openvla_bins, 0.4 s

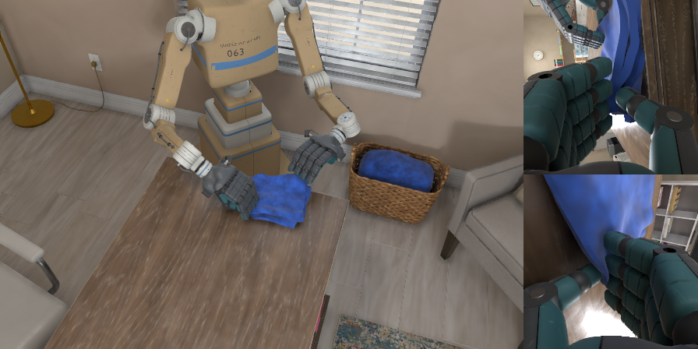R -48 105 1702, 75 64 17, 52 -42 -75, 1, tips 0 -25 177, 43 2 183, 14 2 183, -14 2 183, -43 2 183. L 147 -4 1782, -67 68 -30, 16 53 83, 3, tips 0 20 181, 43 -9 184, 14 -9 184, -14 -9 184, -43 -9 184. Camera 2145, 0 -68 -73

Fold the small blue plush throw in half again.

128 128 128 128 128 128 0 128 128 128 128 128 128 128 128 128 128 128 128 128 128 128 127 120 113 128 128 128 0 128 117 122 128 132 126 128 132 126 128 132 126 128 133 126
